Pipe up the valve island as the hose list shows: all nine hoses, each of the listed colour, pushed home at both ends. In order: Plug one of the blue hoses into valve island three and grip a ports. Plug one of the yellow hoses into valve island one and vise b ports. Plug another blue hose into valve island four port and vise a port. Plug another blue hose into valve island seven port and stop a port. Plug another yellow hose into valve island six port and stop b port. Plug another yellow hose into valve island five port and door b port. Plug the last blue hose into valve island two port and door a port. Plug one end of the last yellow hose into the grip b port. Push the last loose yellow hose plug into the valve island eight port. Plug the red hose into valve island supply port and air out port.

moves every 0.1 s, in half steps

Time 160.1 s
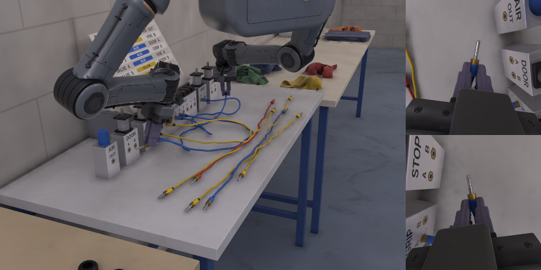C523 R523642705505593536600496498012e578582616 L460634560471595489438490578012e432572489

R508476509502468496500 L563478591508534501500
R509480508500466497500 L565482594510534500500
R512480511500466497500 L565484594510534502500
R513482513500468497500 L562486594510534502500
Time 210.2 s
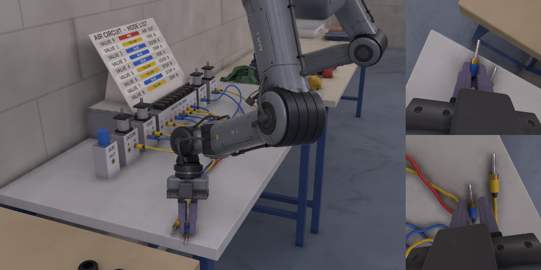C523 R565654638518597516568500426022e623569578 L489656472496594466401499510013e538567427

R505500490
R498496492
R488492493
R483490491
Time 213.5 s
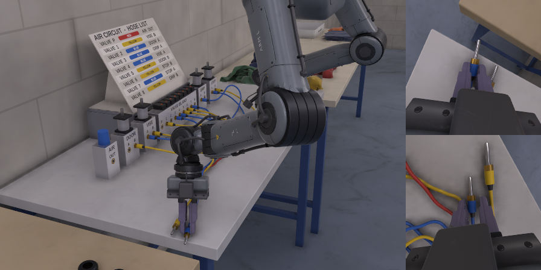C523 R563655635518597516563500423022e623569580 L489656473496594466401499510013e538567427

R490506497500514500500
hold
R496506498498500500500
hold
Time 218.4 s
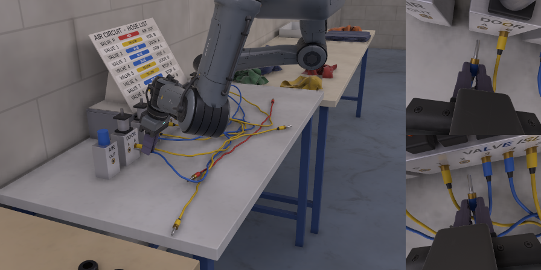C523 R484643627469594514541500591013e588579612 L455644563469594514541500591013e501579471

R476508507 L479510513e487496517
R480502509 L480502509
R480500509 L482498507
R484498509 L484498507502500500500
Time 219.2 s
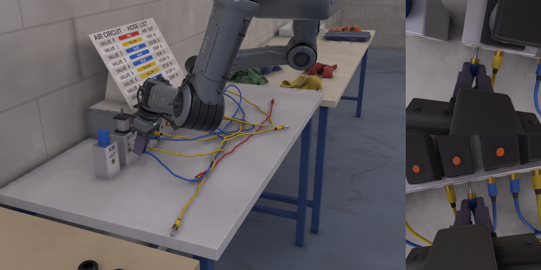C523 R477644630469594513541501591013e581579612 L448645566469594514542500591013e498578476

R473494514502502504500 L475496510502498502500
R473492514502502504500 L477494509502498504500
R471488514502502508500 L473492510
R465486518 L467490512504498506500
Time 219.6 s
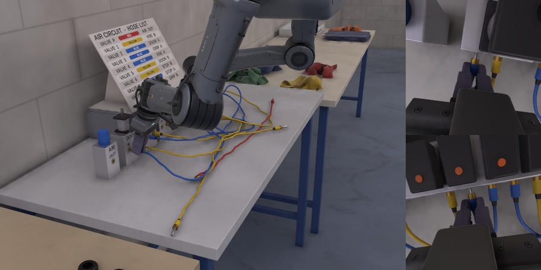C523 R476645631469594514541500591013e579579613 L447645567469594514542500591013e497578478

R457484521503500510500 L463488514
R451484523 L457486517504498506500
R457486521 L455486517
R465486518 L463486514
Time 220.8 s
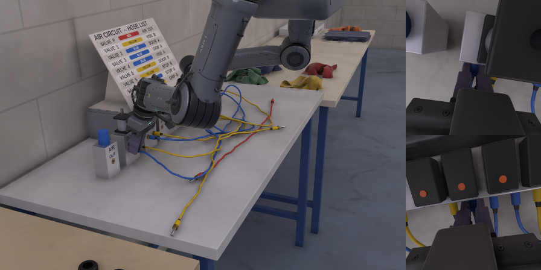C523 R473644632469594514542500591013e577579613 L444645568469594514541500591013e497578479

R510500495 L510500495
hold
R504502498 L506500498
R502502498 L500500498
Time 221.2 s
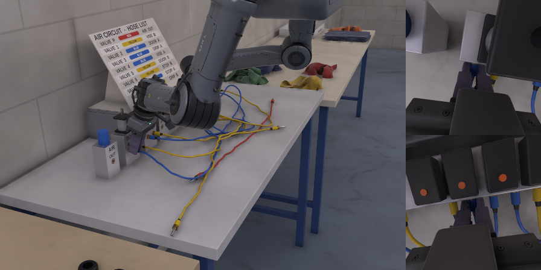C523 R473644632468594514541500591013e578579614 L444645568468594515541500591013e497578478

R500502500 L500500500
hold
hold
R502502498498500498514 L502500500500500500514
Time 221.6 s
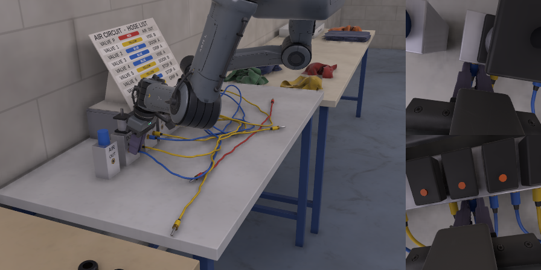C523 R473644632469594514541500591013e577579613 L444645568469594515541500591013e497578479

hold
hold
hold
hold
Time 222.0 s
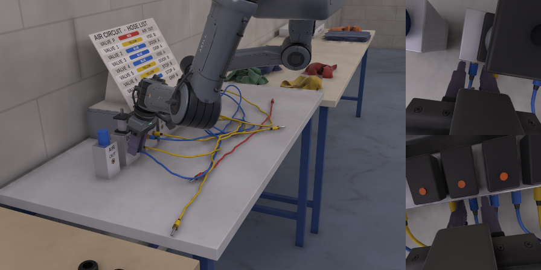C523 R473645632469594513541500591027e577579613 L445645568469594515541500591027e497578478

hold
R504488500 L502488498
R510468497500502500500 L508470496
R522458497500510500500 L521452487
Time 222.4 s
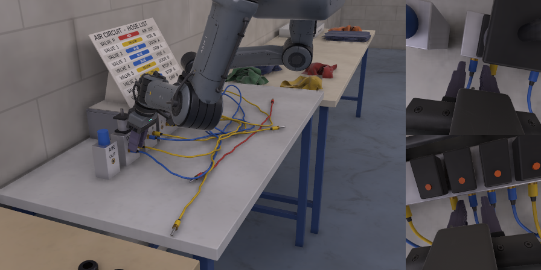C523 R475640632469594514543500590027e578580611 L446640568468594515541500591027e498578477

R536458498500522500500 L539442474
R548466499500532500500 L560450458
R548476501500536500500 L575472446
R548486503500536500500 L581490441
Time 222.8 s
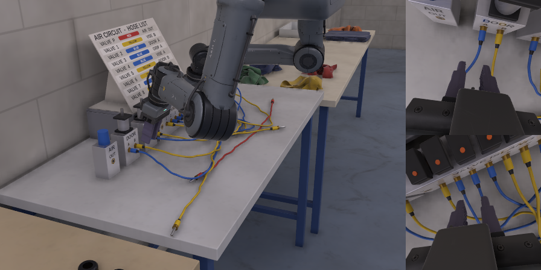C523 R485633632473594521563501577027e586580607 L460631558469594515541499591027e504580466

R546490503502536500500 L579500441
R548492503502536498503 L565502452498500498503
R548494503500536500500 L546502465
R548496505500536500500 L529502480500500500500
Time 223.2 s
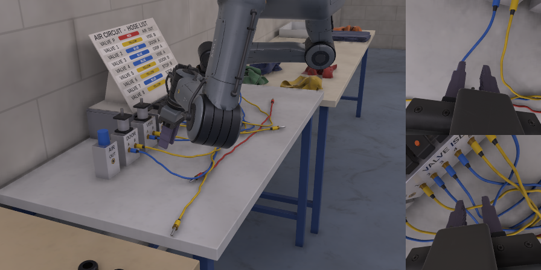C523 R496632632480594528582500557030e595578610 L472631548469594514541500591029e506577452

R550496505500538500500
R548498503500536500500
R550500505500536500500 L500500500
R550500505500536500500
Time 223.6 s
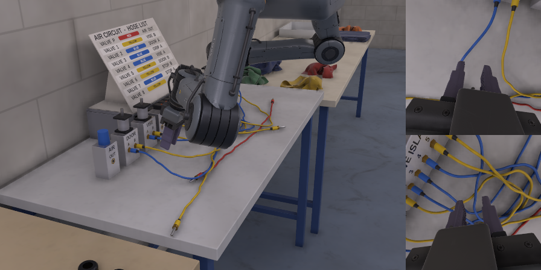C523 R507631633489594532595501532030e602575613 L473631548469594514541500591030e506577451

R550502503500536498500
R548502503500536498500
R550502503500536500500
R550502501500536500500
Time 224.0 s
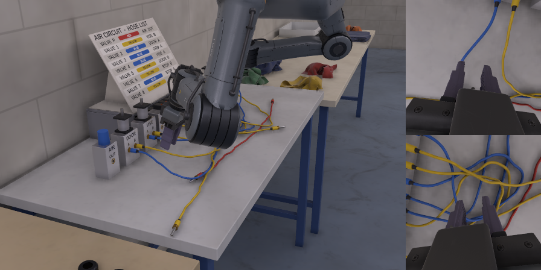C523 R518632634498594533600500504030e608572615 L473631548469594514541500591030e506577451

R550504503500536500500
R550504503500538500500
R550504503500538500500
R550506501500536498500e522492493
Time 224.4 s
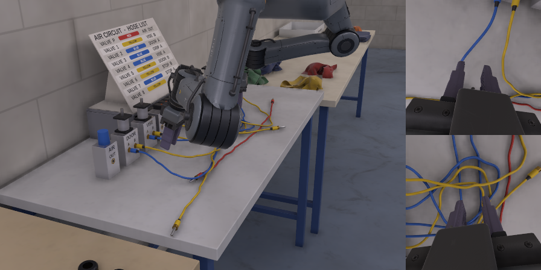C523 R529632635508594532597500475030e614570615 L473631548469594514541500591030e506577451

R548508501502536498500e521492489
R548508501502536500500e523492489
R550508501500536500500e523492487
R550510501500536500500
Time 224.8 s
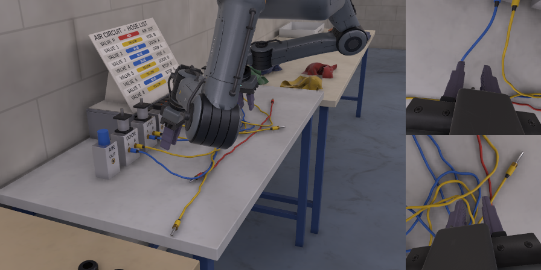C523 R540634635517594529586500450030e619568612 L473631548469594514541500591030e506577451

R548512501500536500500
R548514499500536500500
R546514499500536500500
R546516499500536498500
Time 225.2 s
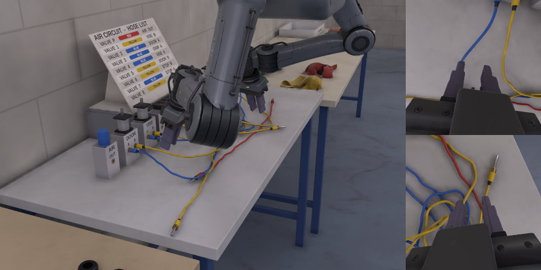C523 R551637635524594523569500428030e623567607 L473631548469594514541500591030e506577451

R544520499500536498500
R544522499500536500500
R542524500500536500500
R540524500500534500500
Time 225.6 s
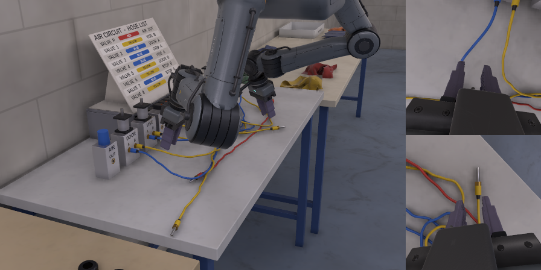C523 R560643635530594515546500411030e625568598 L473631548469594514541500591030e506577451

R534524500502532500500
R524520499502524500500
R512510499500512500500
hold
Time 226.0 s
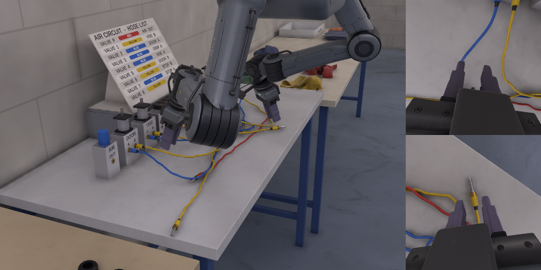C523 R565646634532594511533500405030e624569592 L473631548469594514541500591030e506577451

hold
hold
hold
R498514500500498498500
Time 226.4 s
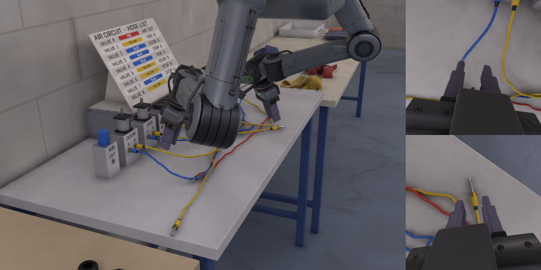C523 R565646634532594511533500406030e624569592 L473631548469594514541500591030e506577451

R498530498
R498536498500498500500
R498534500500496500500 L500500500
R500528502
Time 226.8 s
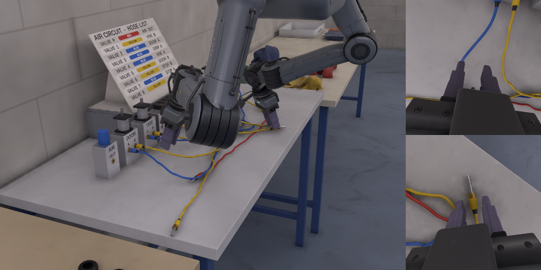C523 R564654634533594512535499406030e621571591 L473631548469594514541500591030e506577451

R500518500
R500510500
hold
R500500500
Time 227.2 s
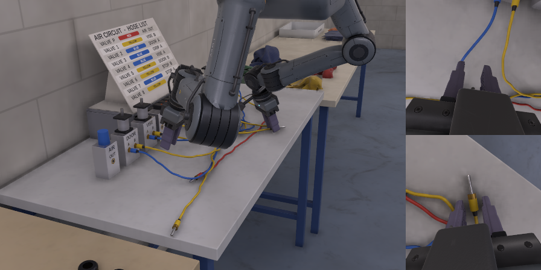C523 R564656634532594512535500406030e620571590 L473631548469594514541500591030e506577451

R500498500500500500470
hold
R500500500
hold
hold
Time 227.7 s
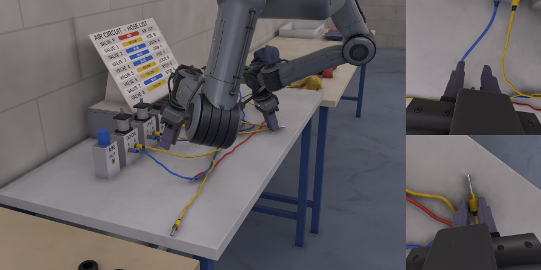C523 R564656634532594512535500406013e620571590 L473631548469594514541500591030e506577451

hold
hold
hold
R500478500500496500500
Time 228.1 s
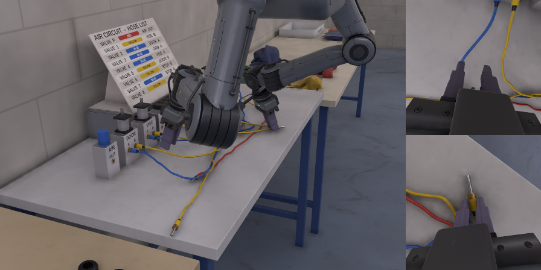C523 R564655634532594512535499407013e620571590 L473631548469594514541500591030e506577451

R498454502500490500500
R495448512500478500500
R489452521500468498500
R484456527500462498500
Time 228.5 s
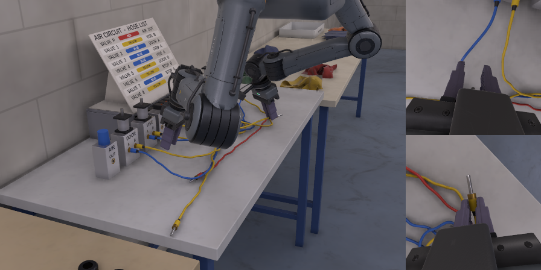C523 R562644637530594518553500415013e625568596 L473631548469594514541500591030e506577451

R482462533500462498500
R480470535500462498500
R478474537500462500500
R476476541500462500500
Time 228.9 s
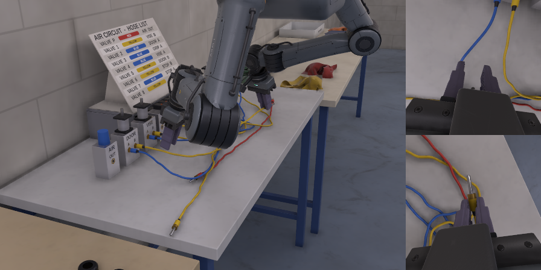C523 R558637645524593526575499434013e627566601 L473631548469594514541500591030e506577451

R476478541500462498500
R476482541500462498500
R476484543500464500500
R474484542500464500500
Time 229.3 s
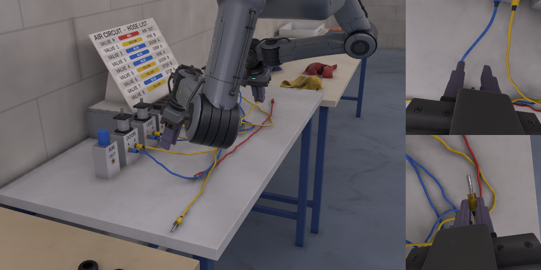C523 R552633655517593532591498458013e624568599 L473631548469594514541500591030e506577451

R474484544502462500500
R474486544502462500500
R474488544500462498500
R472490542500462498500
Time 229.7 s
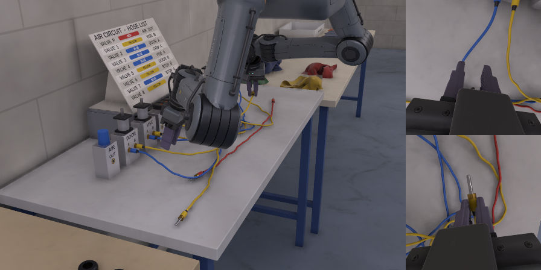C523 R547630664508593535599497487013e618572595 L473631548469594514541500591030e506577451

R472490544500462500500
R474492544500462500500
R474494542500464498500
R472494544502464498500e448518503
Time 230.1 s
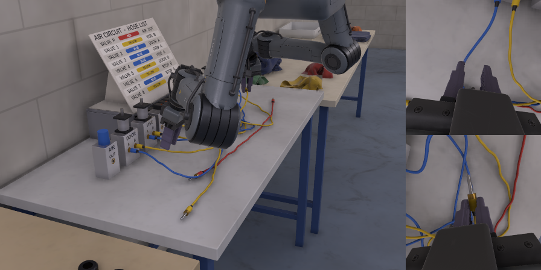C523 R541629674498593536599496516013e607578590 L473631548469594514541500591030e506577451

R473496546502462500500e444518505
R474500544500462500500e440516507
R474502542500462498500
R472504542500462498500
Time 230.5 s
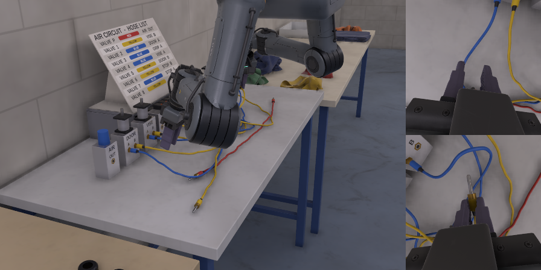C523 R535629683488593534590495544013e595581592 L473631548469594514541500591030e505577451

R474506544500462498500
R474508542500462500500
R476510539500464500500
R476514539500464498500
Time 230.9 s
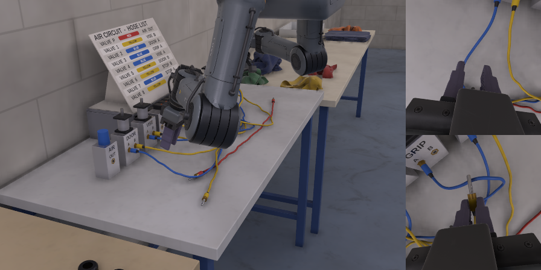C523 R529632692479593529574495568013e585582600 L473631548469594514541500591030e505577451

R478516539500462498500
R478518537500462498500
R478522535500462500500
R480522533500464500500
